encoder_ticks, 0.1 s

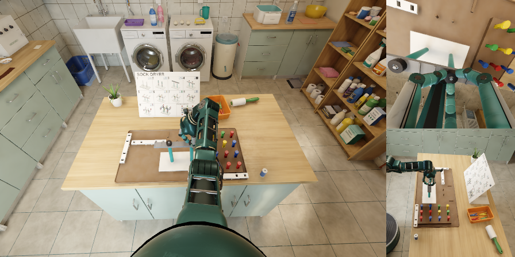R joints 1 44 59 40 -95 105, 617 56 1054, 0 0 -100, -17 -99 0, 22, tips 0 -18 152, 18 10 152, -17 10 153. Torso joints 843. Base. Head 5 49. Camera 108 7 1735, 66 5 -75, 8 -100 0
2065,2551,2724,2498,962,3244,22,0,-18,152,18,10,152,-17,10,153,843,0,0,2048,2100,2604

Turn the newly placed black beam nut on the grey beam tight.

2047,2465,2896,2387,1096,3569,7,0,-6,147,3,1,144,0,0,144,843,0,0,2048,2101,2604
